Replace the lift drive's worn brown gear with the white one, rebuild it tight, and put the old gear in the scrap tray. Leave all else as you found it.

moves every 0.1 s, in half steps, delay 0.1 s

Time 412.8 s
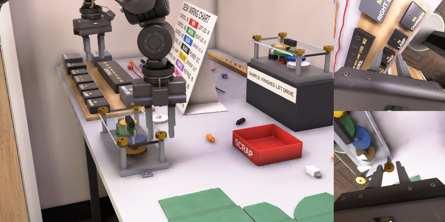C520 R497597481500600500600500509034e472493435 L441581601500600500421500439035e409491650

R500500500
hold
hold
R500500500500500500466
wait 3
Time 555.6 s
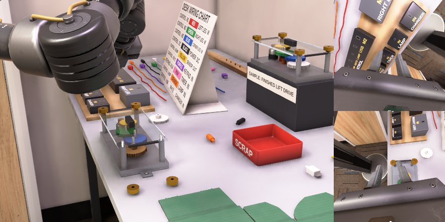C520 R461568518463576554588510547038e475527422 L441581601500600500421500439035e409491650

R480480524464518505500e519412567
R485484517464522503500e511412563
R491486511464524499500e503410560
R496486504463526495500e496408556
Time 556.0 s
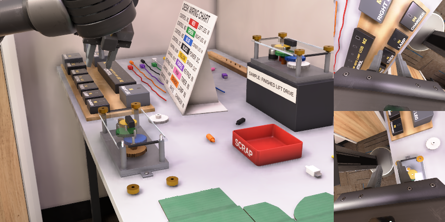C520 R457565522466585540592522532038e477514432 L441581601500600500421500439035e409491650

R498488498465526493500e488414553
R502486496469528490500e482416548
R506486494473528488500e477422542
R509486489475526488500e475428538
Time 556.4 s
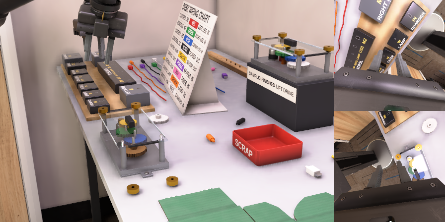C520 R457562522478595522597522505038e474492445 L441581601500600500421500439035e409491650

R509486487477526488500e473434536
R511486487479526488500e472440532
R511486487483524487500e472446528
R511486489485522489500e474454524
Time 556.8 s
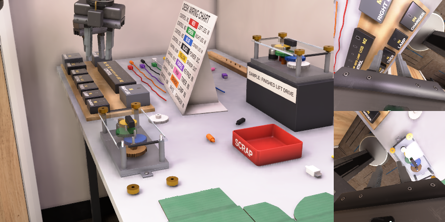C520 R459559519489599509598512484038e468479451 L441581601500600500421500439035e410491650

R509488489487520489500e475460520
R509490489489516491500e477468516
R507490491491512493500e481474512
R506492494496510494500e487482509
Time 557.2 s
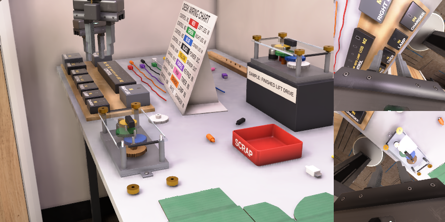C520 R461557517496600503596504471038e465473454 L441581601500600500421500439035e410491650

R504496496498506494500e490488507
R502498498
hold
hold
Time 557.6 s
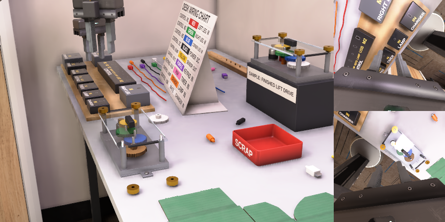C520 R462556517500600500594500467038e463470455 L441581601500600500421500439035e409491650

hold
R496514504500502500500
R495532508
R491554515498504500500
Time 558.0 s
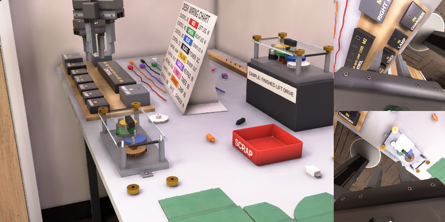C520 R462558517500600500594500466038e463471456 L441581601500600500421500439035e409491650

R489566517
R487572519500504500500
R490570521502504500500e527538540
R489572519502504500500
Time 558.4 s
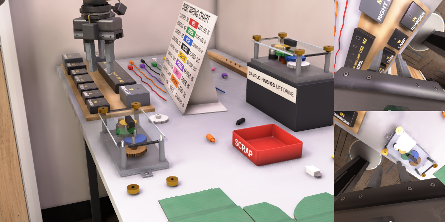C520 R460571521500600500593500463038e469478463 L441581601500600500421500439035e409491650

R489572517500506500500
R493574509500506500500
R496572502500506500500
R498560498
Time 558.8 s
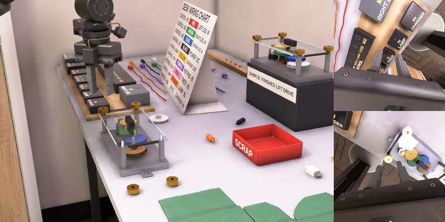C520 R458587524500600499592500460038e474487471 L441581601500600500421500439035e409491650

R498542500502502500500
R498522500502502500500
hold
hold
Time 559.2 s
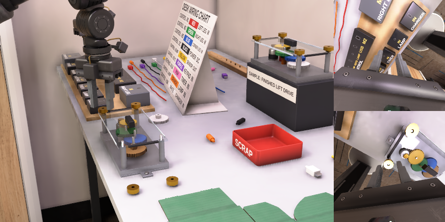C520 R458595523500600500591500458038e478495474 L441581601500600500421500439035e409491650

hold
R502502502500500500496
R502504502
R500508504
R500510504500500500506e499502512
R500510504
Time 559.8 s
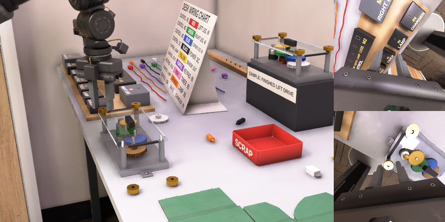C520 R458595524500600500591500458034e478496474 L441581601500600500421500439035e409491650

R500506504
R500504502
R500502500
hold
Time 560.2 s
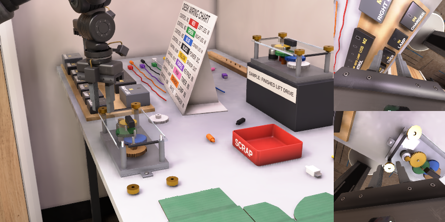C520 R458597525500600500591500458034e478496476 L441581601500600500421500439035e410491650

R498500500500500500495
hold
R500500500500500500495
R500500500500500500495
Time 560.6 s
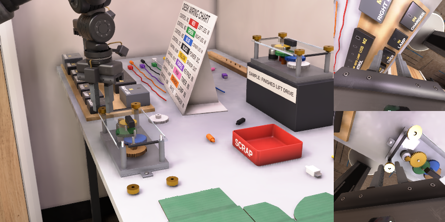C520 R458597525500600500591500458028e478496476 L441581601500600500421500439035e410491650

hold
R500500500500500500495
hold
R500500500500500500495
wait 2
R500498500500478500500
R500498500500452500500
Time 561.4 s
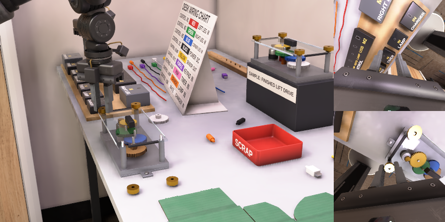C520 R458597525500600500593500463025e478496476 L441581601500600500421500439035e410491650

R500498500500422500500
R500498500500400500500e496492502
R500498500500388500500e494490502
R500498500500388500500e496492502
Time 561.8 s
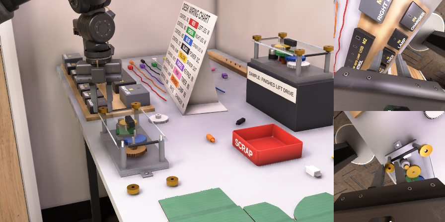C520 R458597525500600500598500517025e478496476 L441581601500600500421500439035e410491650

R500498500500388500500e498494500
R502498500500388500500e498494500
R502498500500388500500e498494500
R502498500500386500500e498494500
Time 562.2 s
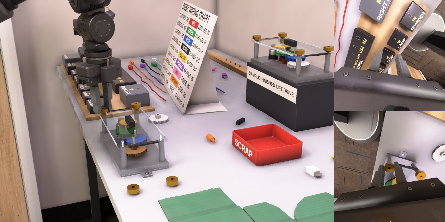C520 R458597524500600500548500588025e477495476 L441581601500600500421500439035e409491650

R504498500500388498500e498494502
R504498502500388498500e496494502
R504498502500388500500e496494502
R504498502502386500500e496494500
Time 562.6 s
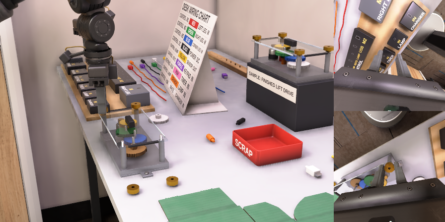C520 R458597524500600499469500595025e477494477 L441581601500600500421500439035e409491650

R504498502502388500500e498492502
R502498502502388498500e498494500
R502498504502388498500e498496500
R502498504502388500500e496496500
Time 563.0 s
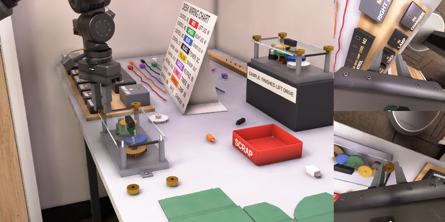C520 R458597524500600500415500553025e477493477 L441581601500600500421500439035e410491650

R502498504500386500500e498494502
R502498504500388500500e498494502
R500498504502386500500e498494500
R500498504502386500500e498494500
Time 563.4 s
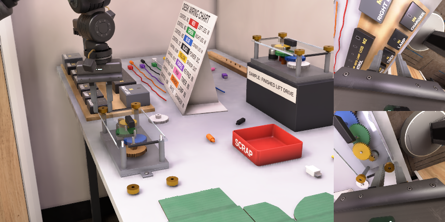C520 R458597524500600499403500476025e476492477 L441581601500600500421500439035e409491650

R500498504502388500500e498496500
R500498504500386500500e496496500
R498498504500386500500e496496500
R498498504500390500500e498494502
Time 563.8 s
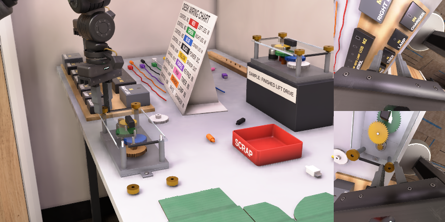C520 R458597524500600500450500413025e476491478 L441581601500600500421500439035e410491650

R498498504500408502500e500494502
R498498504500432502500e500496502
R498498502500462500500
hold
